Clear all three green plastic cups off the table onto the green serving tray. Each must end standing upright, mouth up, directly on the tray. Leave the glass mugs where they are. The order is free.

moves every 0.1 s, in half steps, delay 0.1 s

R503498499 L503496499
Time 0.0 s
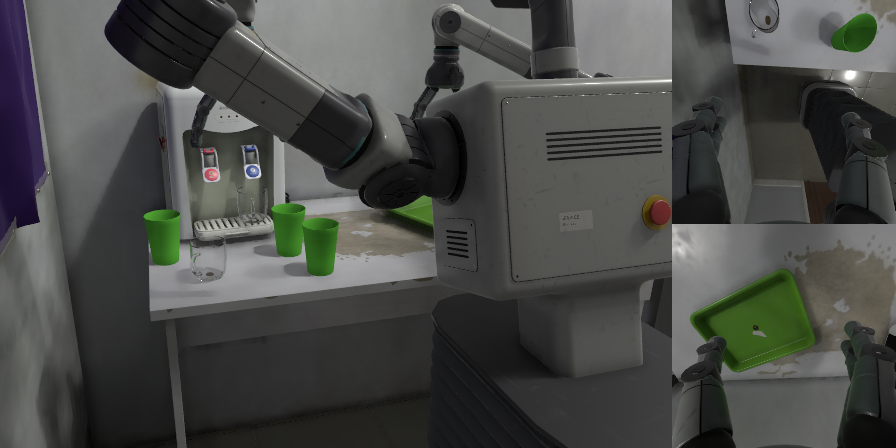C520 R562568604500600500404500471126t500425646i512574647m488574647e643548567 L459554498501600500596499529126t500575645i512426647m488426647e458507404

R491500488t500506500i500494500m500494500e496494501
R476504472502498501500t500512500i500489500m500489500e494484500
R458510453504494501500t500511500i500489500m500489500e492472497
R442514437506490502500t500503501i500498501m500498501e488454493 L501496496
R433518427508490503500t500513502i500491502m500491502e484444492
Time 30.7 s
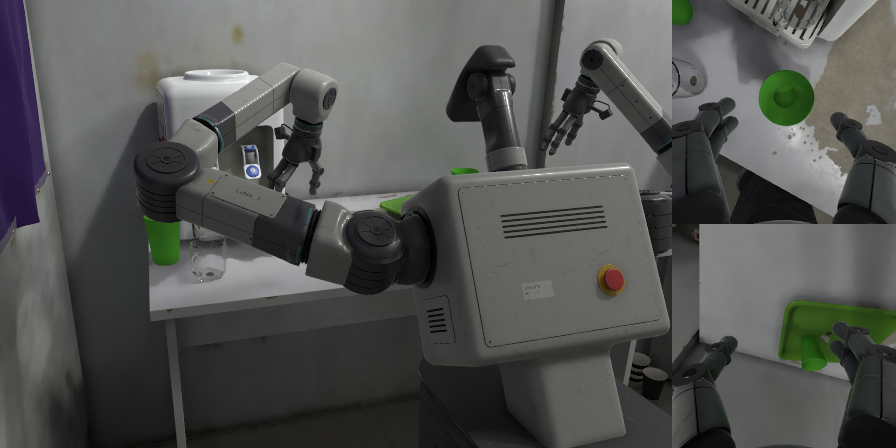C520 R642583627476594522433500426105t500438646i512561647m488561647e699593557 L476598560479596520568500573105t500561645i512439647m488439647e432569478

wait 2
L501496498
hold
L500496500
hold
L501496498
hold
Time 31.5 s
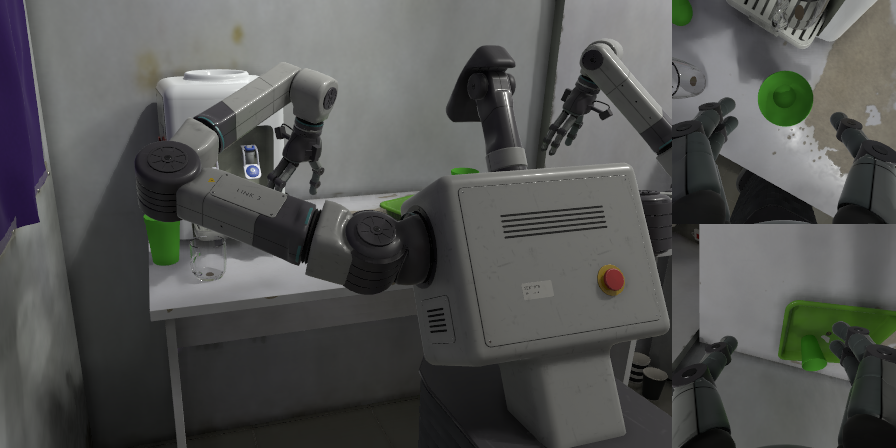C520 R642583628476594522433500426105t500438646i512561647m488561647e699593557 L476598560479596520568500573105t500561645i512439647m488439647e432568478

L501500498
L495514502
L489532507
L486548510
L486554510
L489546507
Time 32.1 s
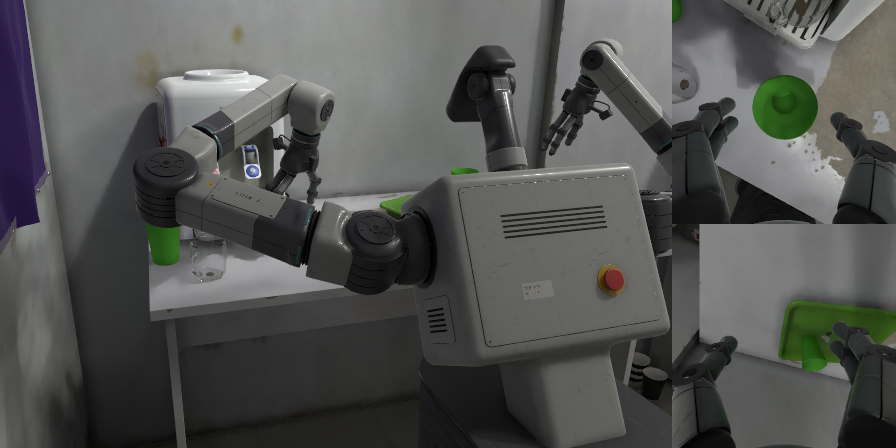C520 R642583628476594522433500426105t500438646i512561647m488561647e699593557 L474609563479596519568500573105t500561645i512439647m488439647e431572478

L490536505
L496518501
L498504499
hold
hold
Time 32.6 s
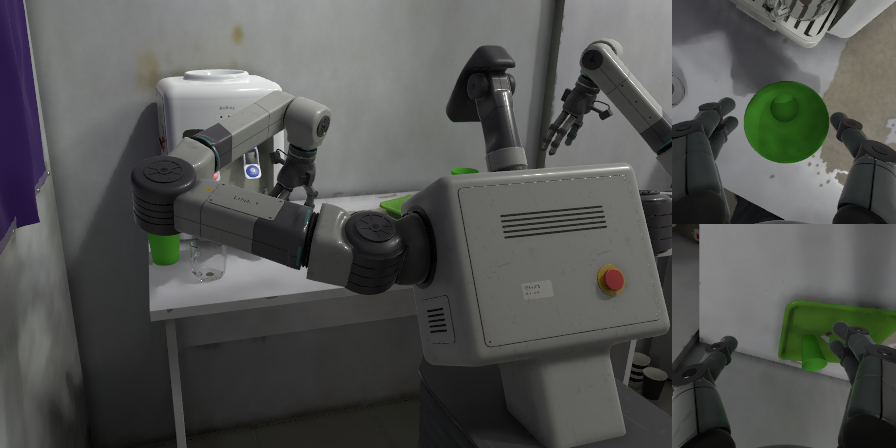C520 R642583628476594522433500426105t500438646i512561647m488561647e699593557 L473612563479596520568500573105t500561645i512439647m488439647e430574477

Lt500494500i500502500m500502500
Lt500489500i500508500m500508500
Lt500487500i500512500m500511500
Lt500492500i500512500m500511500
Lt500496500i500512500m500511500
Lt500497500i500512500m500511500
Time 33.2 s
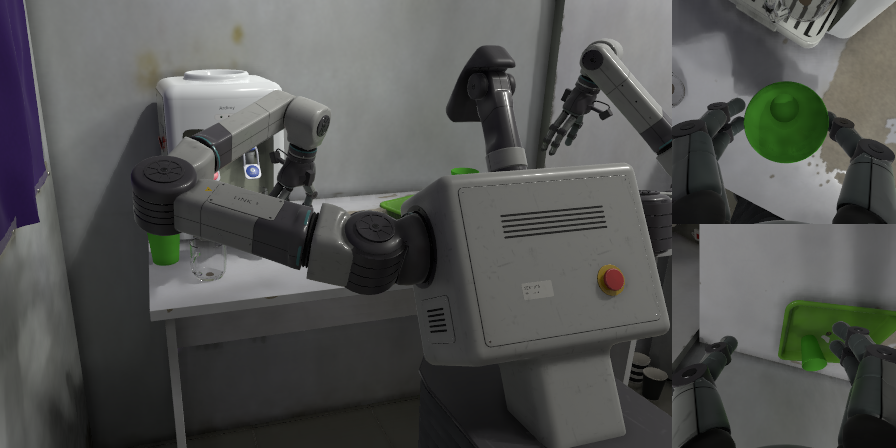C520 R642583628476594522433500426105t500438646i512561647m488561647e699593557 L473612563479596520568500573076t500548645i512455647m488454647e430574477

Lt500496500i500512500m500512500
Lt500493500i500510500m500512500
Lt500492500i500505500m500505500
Lt500502500i500501500m500500499
Lt500496500i500505499m500504499
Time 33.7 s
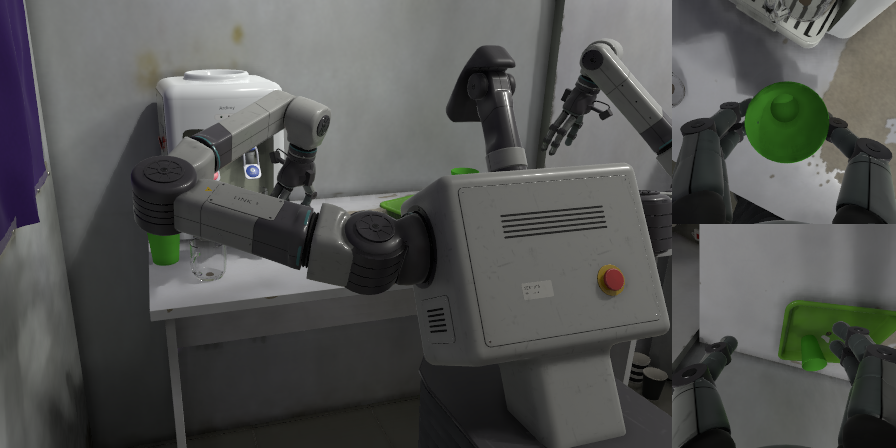C520 R642583628476594522433500426105t500438646i512561647m488561647e699593557 L473612563479596520568500573065t500545646i512463647m488462647e430574477

Lt500490499i500510498m500510498
L501496498t500484499i500512498m500512499
L499482497
L500464500t500483498i500514498m500513498
L507448505e510476519
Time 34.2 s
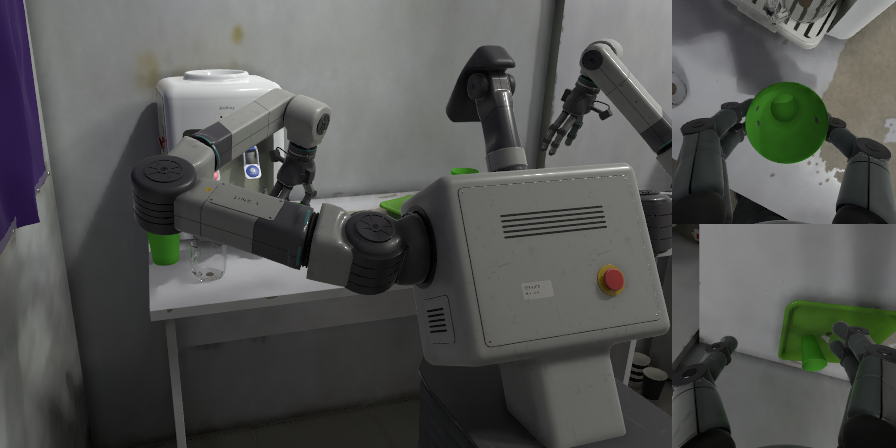C520 R642583628476594522433500426105t500438646i512561647m488561647e699593557 L473609563479596520568500573061t500543645i512465646m488464647e431573478

L516444510500502500500e514470526
Re496500505 L525450518m500513498
L528462523500504500500
L521476514
hold
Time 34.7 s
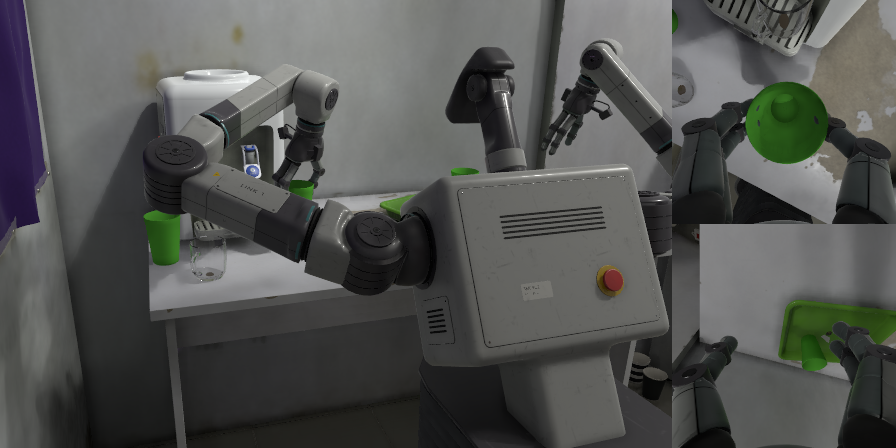C520 R643583628476594522433500426105t500438646i512561647m488561647e699593557 L478599568480596520570500572061t500543645i512465646m488465646e434566484

hold
hold
L520492516500502500500
L543486535500506500500
L564486553500508500500
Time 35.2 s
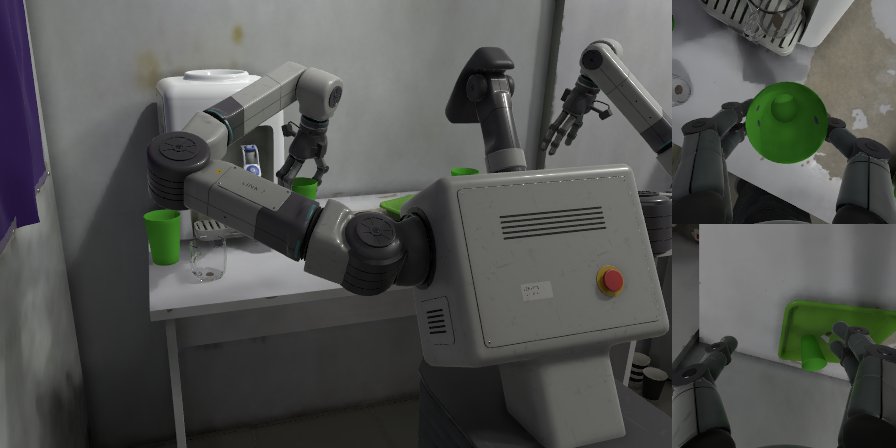C520 R642583627476594522432500426105t500438646i512561647m488561647e699593557 L484597573480596520572500570061t500543645i512465646m488465646e436564489

L574492561500510500500
L577498564502512501500
L579498563502512501500
L582498562503514499500e558484576
L580498556501514498500e556486567
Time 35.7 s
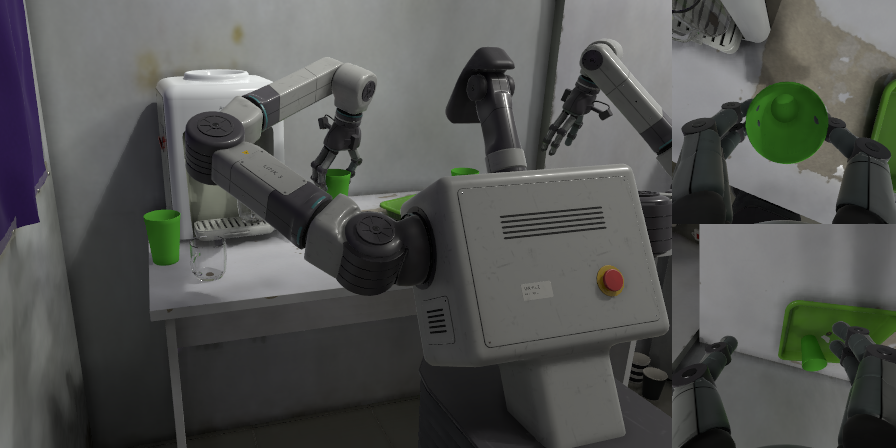C520 R643583628476594522433500426105t500438646i512561647m488561647e699593557 L502597588482596522578500563061t500543645i512465646m488465646e449559508

L582498555503514499500e561490567
L588498551502514501500e567492567
L592500546500514500500e571496564
L596496541501516498500
L596496535503514499500
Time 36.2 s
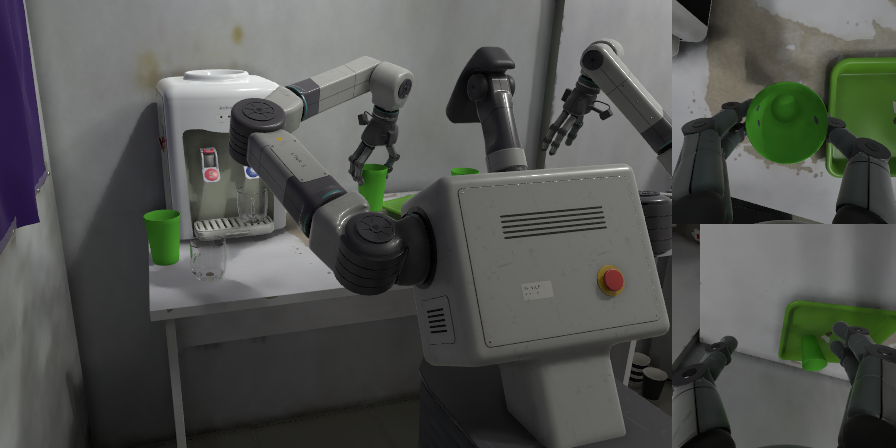C520 R643583628476594522432500426105t500438646i512561647m488561647e699593557 L528597602486596524586500551061t500543645i512465646m488465646e466556524

L597496531503514499500
L599496527502514501500
L597498525500514500500
L600498523501514498500
L601498522503512499500
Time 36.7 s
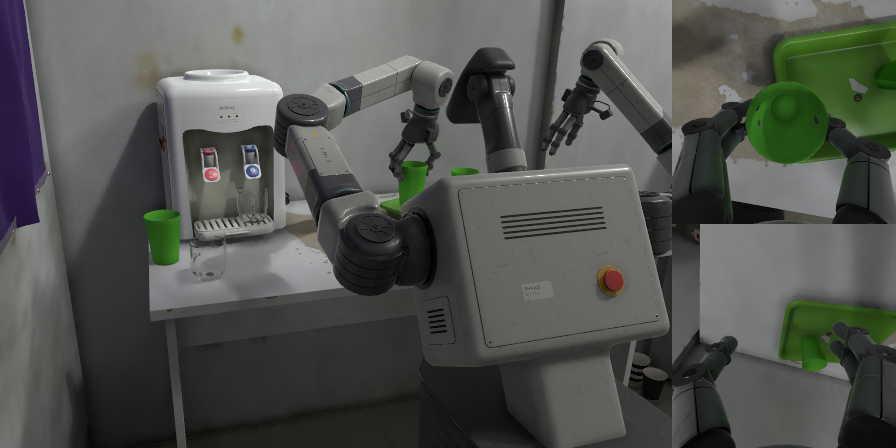C520 R643583628476594522432500426105t500438646i512561647m488561647e699593557 L554597609489596525591500541061t500543645i512465646m488465646e486556535

L599500519503512499500
L599506519502510501500
L589524517501508498500
L574542512501508498500
L545552506
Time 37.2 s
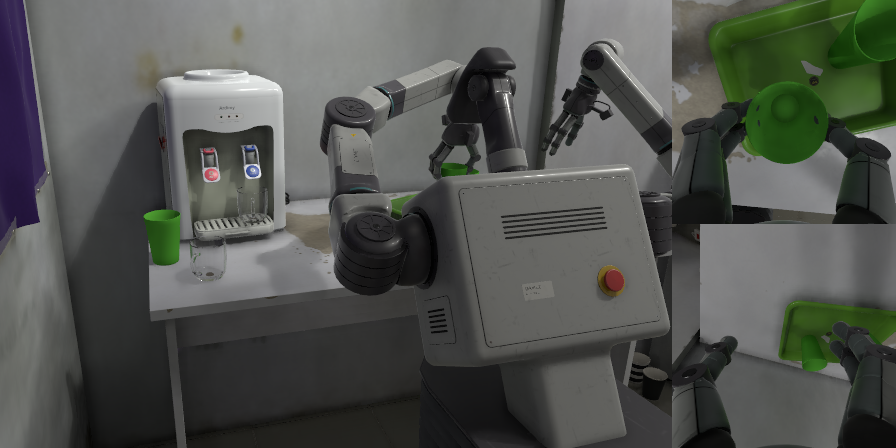C520 R643583628476594522432500426105t500438646i512561647m488561647e699593557 L575603614491596526594500534061t500543645i512465646m488465646e507559541

L517552500
L501540496
L498526495
L499510497
hold
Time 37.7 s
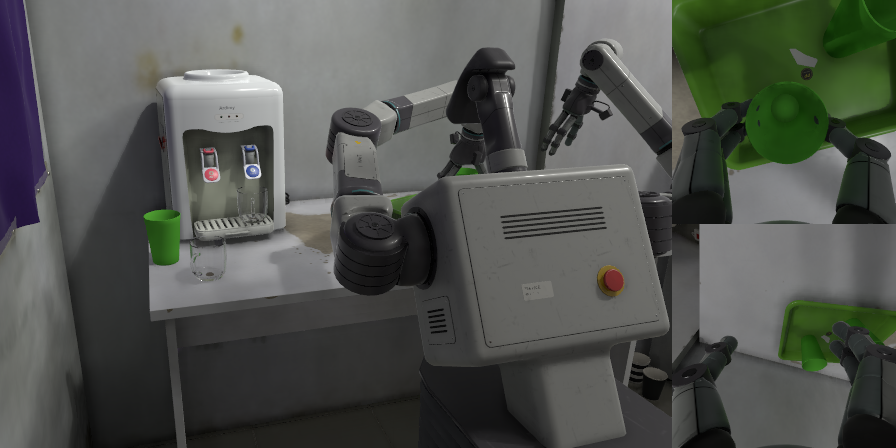C520 R643583627476594522433500426105t500438646i512561647m488561647e699593557 L578612614491596527594499533061t500543645i512465646m488465646e507563542

hold
hold
Lt500492499i500507499m500507499
Lt500501500i500501500m500501500
Li500499500m500499500
Lt500501500i500498500m500498500
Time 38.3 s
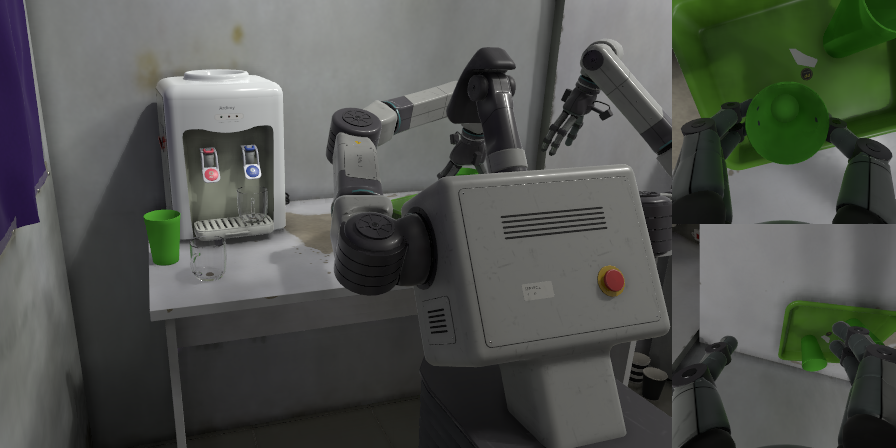C520 R643583628476594522432500426105t500438646i512561647m488561647e699593557 L578612614491596527594499533063t500545645i512464646m488464647e508563542

Lt500501500i500497500m500498500
Lt500502500i500497500m500497500
Lt500508500i500489500m500489500
Lt500513500i500484500m500484500
Lt500515500i500481500m500481500
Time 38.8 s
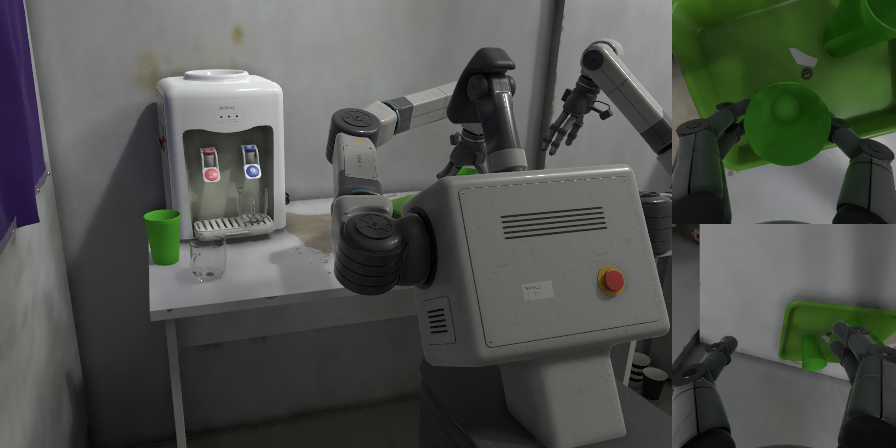C520 R643583628476594522433500426105t500438646i512561647m488561647e699593557 L578612614491596527594499533082t500552645i512454647m488454647e508563542

Lt500512500i500485500m500486500
Lt500505500
hold
Lt500499500i500499500
hold
hold
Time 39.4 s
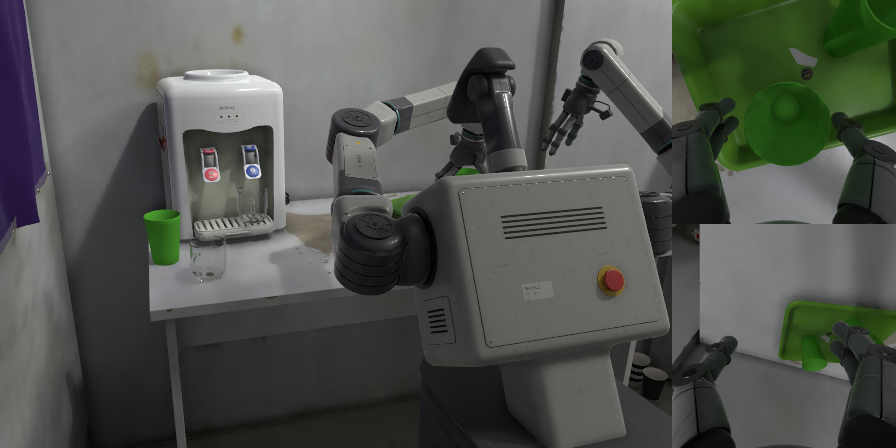C520 R643583628476594522433500426105t500438646i512561647m488561647e699593557 L578612614491596527594499533105t500562645i512439647m488440647e507563542

hold
L499480497
L499450497
L486426491502500501500e506468489
L460418481
L428428470502498501500
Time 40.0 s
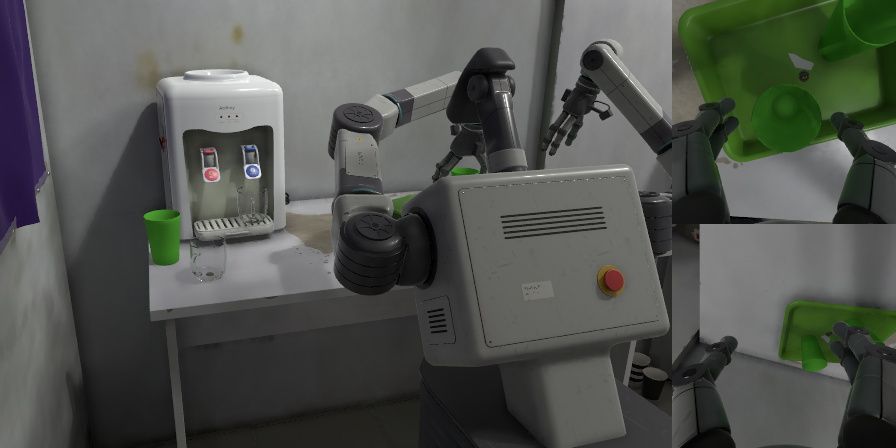C520 R643583628475594522433500426105t500438646i512561647m488561647e699592557 L575600613491596527594500533105t500562645i512439647m488440647e506557540

L404450459502496501500
L395474456502496501500
L393488455502496501500
L396498454502494501500
L398500452501494503500
